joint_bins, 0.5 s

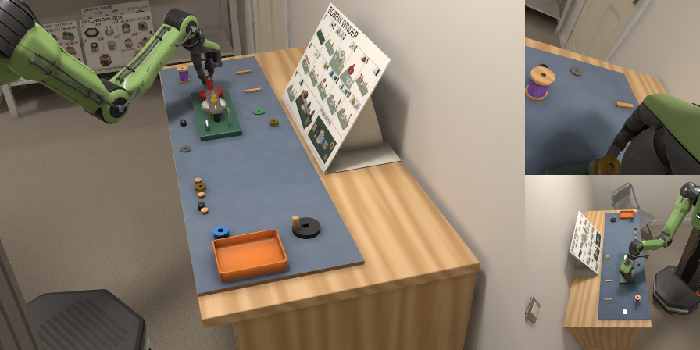R joints 34 -9 85 -82 -14, 643 -68 77, 1 -2 -100, 96 28 0, 8, tips 15 32 124, 16 66 125, 6 45 72, -10 42 63. Torso joints 700. Base. Camera -373 -1304 780, 58 60 -55, 68 -73 -6

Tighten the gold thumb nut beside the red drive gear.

128 128 128 128 128 31 116 124 129 138 132 129 128 128 128 128 128 128 128 128 128 128
